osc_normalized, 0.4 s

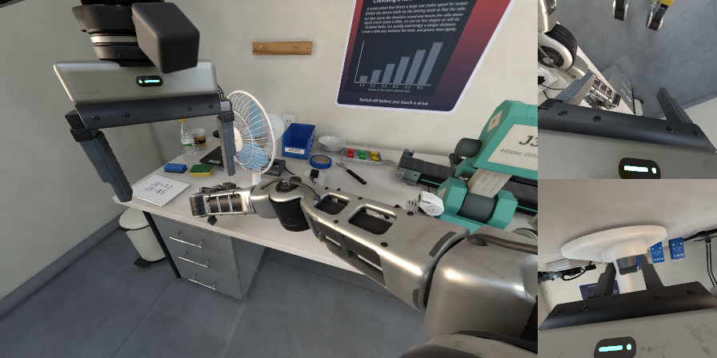R 661 -199 53, 54 -73 -42, 80 60 0, 43. L 340 -28 362, 0 0 -100, 0 100 0, 110. Camera 119 -39 487, 74 -37 -56, -44 -90 0

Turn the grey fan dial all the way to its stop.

[-0.002, -0.004, 0.003, -0.002, 0.000, 0.090, 0.22, 0.000, 0.000, 0.000, 0.000, 0.000, 0.000, -1.00]
